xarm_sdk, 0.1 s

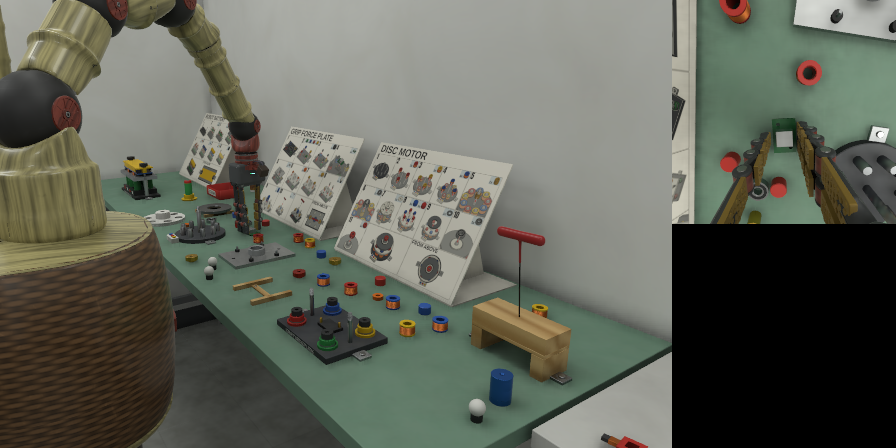R 494 502 27, 0 0 -100, -95 -32 0, 35. Base. Camera 98 -934 449, 40 87 -28, 91 -42 -1
arm.set_servo_cartesian([494.2, 501.7, 26.9, -179.9, 0.2, -71.5])
arm.set_gripper_position(228)
base.move(0.0, 0.0, 0.0)

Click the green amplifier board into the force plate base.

arm.set_servo_cartesian([494.0, 501.5, 26.8, -179.9, 0.2, -71.5])
arm.set_gripper_position(3)
